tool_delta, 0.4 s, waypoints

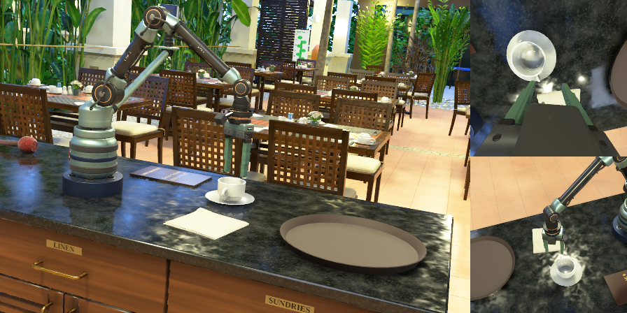R 31 377 1534, 0 100 0, 70 0 -72, 56. Camera 492, 2 21 98, 100 -8 0

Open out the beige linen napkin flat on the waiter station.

R442523510500500466511
